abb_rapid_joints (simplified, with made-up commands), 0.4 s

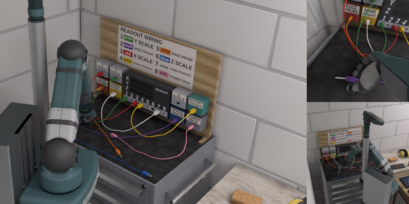R joints -97 40 107 4 59, -47 574 7, -52 5 -85, 60 73 -33, 18, tips 15 9 125, 21 44 118, 5 40 64. Torso joints 732. Base. Camera 471 -1155 1118, -10 87 -48, 99 15 6
MoveAbsJ [-96.9,40.2,106.5,4.4,58.8], v10, fine, tool0;
g_MoveTo 17.5;
Set_thumb [14.8,9.2,124.7];
Set_index [20.7,43.5,118.2];
Set_middle [5.0,39.9,63.8];
Set_torso [732.3];
Set_base [0.0,0.0,0.0];

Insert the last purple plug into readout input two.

MoveAbsJ [-97.0,40.2,106.6,4.4,58.9], v10, fine, tool0;
g_MoveTo 0.0;
Set_thumb [13.5,24.9,124.8];
Set_index [20.7,42.9,118.3];
Set_middle [5.0,39.5,64.4];
